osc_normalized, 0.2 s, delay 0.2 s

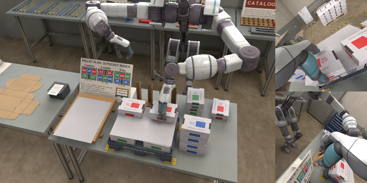R 475 -342 1086, 0 0 -100, -14 99 0, 31, tips 21 32 153, 30 83 155, 6 84 154. L 758 -6 930, 0 0 -100, -100 -3 0, 105, tips 21 4 153, 30 -121 155, 6 -123 155. Base. Camera 1796 176 2035, -70 -23 -67, -27 96 -5

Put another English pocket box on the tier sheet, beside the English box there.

[0.000, 0.000, 0.000, 0.000, 0.000, 0.000, 0.49, 0.000, 0.000, 0.000, 0.000, 0.000, 0.000, 0.000, 0.000, 0.000, 0.004, 0.003, -0.039, 0.000, 0.000, 0.000, -0.52, 0.000, 0.000, 0.000, 0.000, 0.000, 0.000, 0.000, 0.000, 0.000, 0.000, 0.000, 0.000]
